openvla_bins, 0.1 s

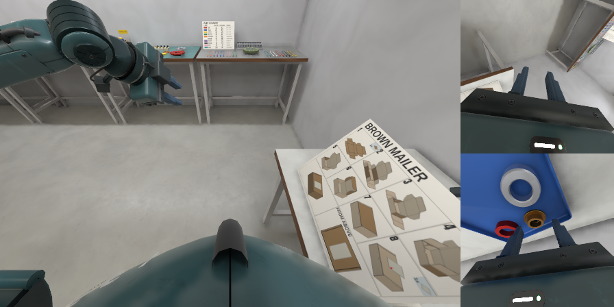R 808 207 484, 44 70 56, 22 -69 69, 59. L -147 -162 418, 30 2 95, -4 -100 3, 35. Base. Head 0 45. Camera 530, 0 -71 -71

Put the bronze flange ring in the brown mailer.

128 131 131 128 128 128 137 128 128 128 128 128 128 82 128 128 128 128 128
